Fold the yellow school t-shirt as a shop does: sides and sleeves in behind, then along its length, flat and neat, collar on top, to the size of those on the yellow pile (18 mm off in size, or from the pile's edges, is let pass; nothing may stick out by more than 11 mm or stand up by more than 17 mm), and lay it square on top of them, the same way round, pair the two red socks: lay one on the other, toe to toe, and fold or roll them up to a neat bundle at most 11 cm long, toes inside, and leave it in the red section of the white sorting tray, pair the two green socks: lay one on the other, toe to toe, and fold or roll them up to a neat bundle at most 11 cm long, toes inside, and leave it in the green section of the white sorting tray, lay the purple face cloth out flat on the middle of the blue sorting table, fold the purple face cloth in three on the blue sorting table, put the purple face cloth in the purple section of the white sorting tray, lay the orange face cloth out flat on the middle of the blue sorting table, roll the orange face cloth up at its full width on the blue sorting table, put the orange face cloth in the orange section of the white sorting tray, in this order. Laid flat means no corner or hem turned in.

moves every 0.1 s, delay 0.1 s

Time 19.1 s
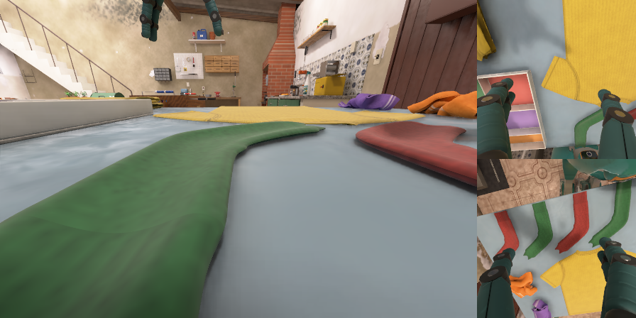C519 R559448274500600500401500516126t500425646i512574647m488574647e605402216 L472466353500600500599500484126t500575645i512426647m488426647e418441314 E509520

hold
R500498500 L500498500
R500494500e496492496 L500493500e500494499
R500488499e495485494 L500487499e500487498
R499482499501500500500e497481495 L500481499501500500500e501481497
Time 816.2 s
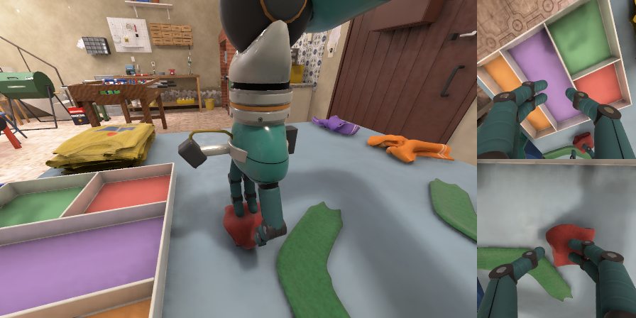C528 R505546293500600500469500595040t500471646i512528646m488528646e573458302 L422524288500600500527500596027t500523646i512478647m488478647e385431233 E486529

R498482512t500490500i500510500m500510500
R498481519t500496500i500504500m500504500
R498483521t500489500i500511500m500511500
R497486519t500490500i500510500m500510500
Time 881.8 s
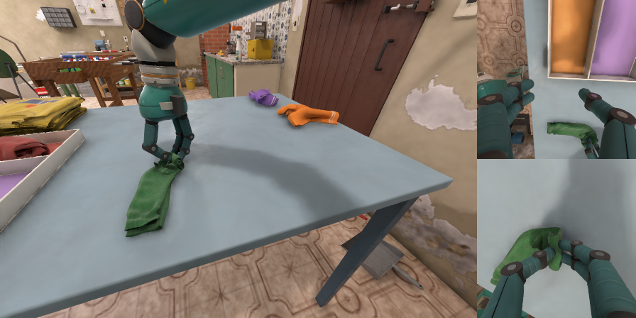C534 R463550327494600495551507586003t500490644i512510646m488511645e534473302 L413528277500600500471500596069t500544645i512457647m488457647e381431222 E483534

R497492490506490498500i500495498
R497492490506490498500t500504498
R497494489507490497500
R497495489507490497500
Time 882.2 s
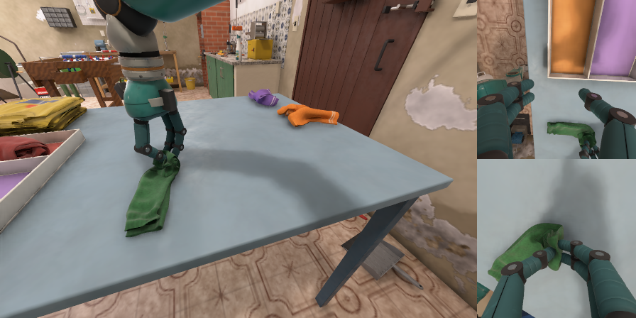C534 R462547324497600503539498592002t500491644i512510645m488510645e534469302 L413528277500600500471500596069t500544645i512457647m488457647e381431222 E483534

R496497489506490498500
R496498490506490498500
R497501489507490497500
R498503490507490497500
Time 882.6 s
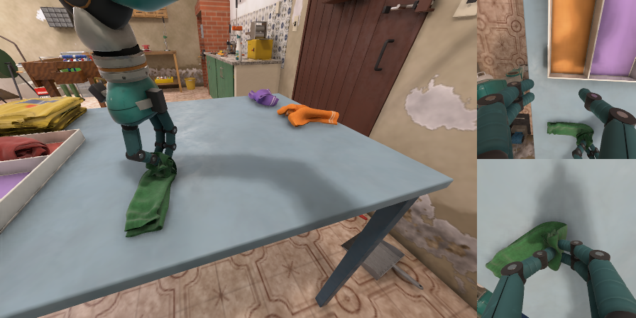C534 R461546319499599515523486596002t500491643i512510645m488510645e532465301 L413528277500600500471500596069t500544645i512457647m488457647e381431222 E483534

R498504491507490497500
R498505492506490498500
R498507493506490498500
R499508496507490498500m500496499
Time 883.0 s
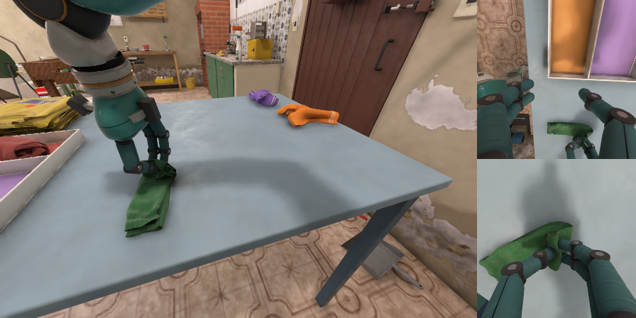C534 R460547316500597523510477597002t500491643i512510645m488510645e530464301 L413528277500600500471500596069t500544645i512457647m488457647e381431222 E483534

R500507497506492498500
hold
hold
hold
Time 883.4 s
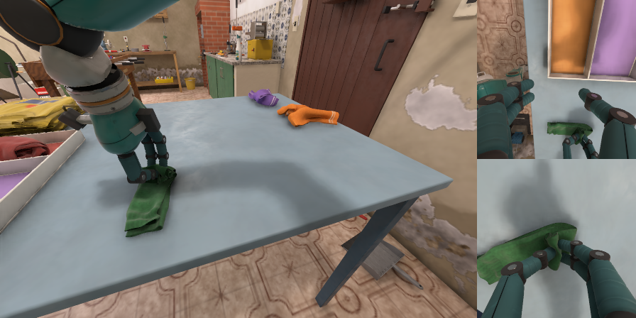C534 R460549315500596529501471596002t500491643i512510645m488510646e529464300 L413528277500600500471500596069t500544645i512457647m488457647e381431222 E483534

R500500500497500500500t500503499i500496499m500497499
R500500499493500500500t500499501i500501500m500501500
R500500499492500500500t500493502i500505501m500505501
R500500498492500500500t500492502i500506501m500506501
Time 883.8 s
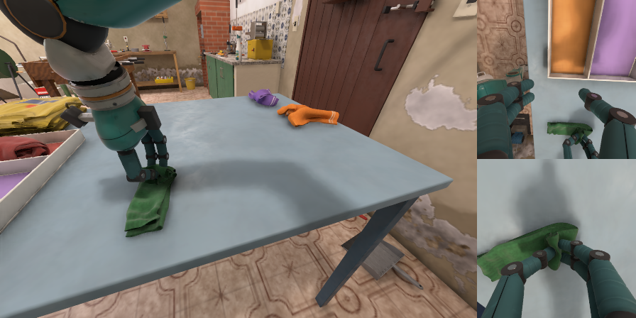C534 R460549314500598522501478598006t500488644i512512646m488512646e530465300 L413528277500600500471500596069t500544645i512457647m488457647e381431222 E483534

R500500498492500500500t500489501i500509501m500509501
R500500498492500500500t500495500i500505500m500505500
R500500498492500500500t500494500i500506500m500506500
R500500497492500500500t500497500
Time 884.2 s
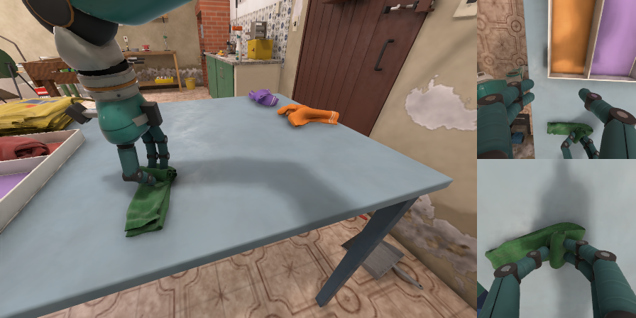C534 R460549313500599510501490599023t500479645i512519647m488519647e530467301 L413528277500600500471500596069t500544645i512457647m488457647e381431222 E483534

R500500496492500500500t500496500i500504500m500504500
R500500496492500500500i500503500m500503500
R500498495
R500497494
